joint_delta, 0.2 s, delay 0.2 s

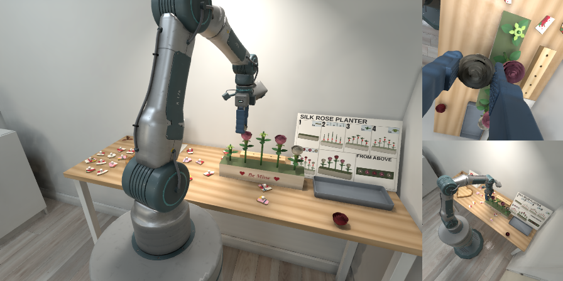R joints 17 15 105 0 60 76, 496 -144 262, 0 -1 -100, 100 -5 0, 43. Torso joints 156. Base. Camera -375 -263 600, 87 26 -41, 27 -96 -2

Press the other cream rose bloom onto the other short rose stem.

R420614388507497577491
